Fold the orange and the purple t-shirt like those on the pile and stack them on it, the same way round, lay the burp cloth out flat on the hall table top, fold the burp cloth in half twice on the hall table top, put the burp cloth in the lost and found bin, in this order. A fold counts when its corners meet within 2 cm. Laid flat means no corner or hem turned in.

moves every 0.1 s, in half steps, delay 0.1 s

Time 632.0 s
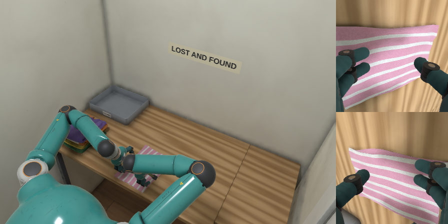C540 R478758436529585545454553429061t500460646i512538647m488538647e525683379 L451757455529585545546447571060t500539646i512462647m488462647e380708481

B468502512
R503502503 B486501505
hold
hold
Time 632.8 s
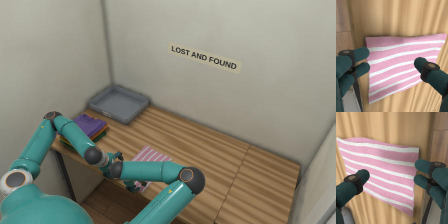C540 R472758432528585545455553428061t500460646i512538647m488538647e519683375 L444758450528585545544447572060t500539646i512462647m488462647e372708474

R500504498 L499506498
R499510494 L497510495
R500516492 L496514493
R500522492 L494520490
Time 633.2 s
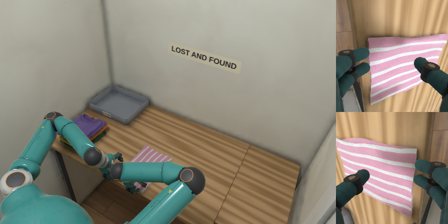C540 R472760430528585545455553428061t500460646i512538647m488538647e520684376 L443760449528585545545447572060t500539646i512462647m488462647e372709474

R498526493 L494526492
R498532493 L495532495
R499534496 L497534497
R499534498 L500532498
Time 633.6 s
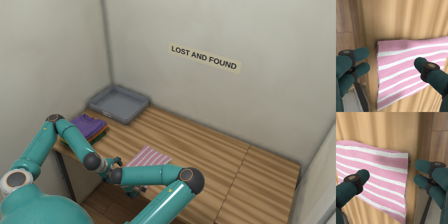C540 R471767429528585545455553428061t500460646i512538647m488538647e520688378 L442766447528585545544447572060t500539646i512462647m488462647e373714475

R500534498 L500532498
R501532496 L498532500
R500530498 L498532500
R500526500 L502528500
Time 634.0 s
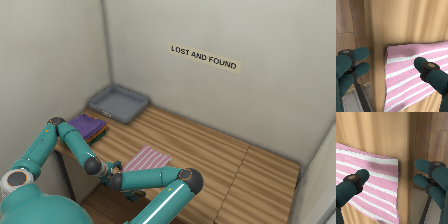C540 R471774429528585545455553428061t500460646i512538647m488538647e520693381 L442773447528585545545447572060t500539646i512462647m488462647e374719475

R501520502 L502520500e502506500
R501514502 L500514500
L500506500
R500502500
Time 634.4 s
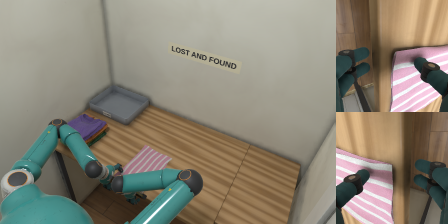C540 R472777429528585545455553428061t500460646i512538647m488538647e520695382 L442777447528585545544447572060t500539646i512462647m488462647e374720475

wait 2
R500502500 L500504500
R500508500 L500508500
R500510500 L500510500
R500508500
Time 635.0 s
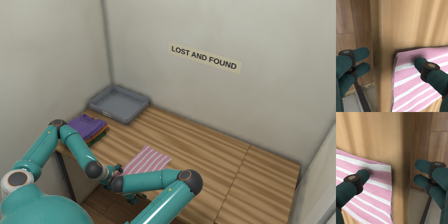C540 R472778429528585545455553428061t500460646i512538647m488538647e520696383 L442778447528585545545447572060t500539646i512462647m488462647e374721475

R500504500 L500504500
R500504500 L500504500
R500504500 L500504500
R500504500 L500504500
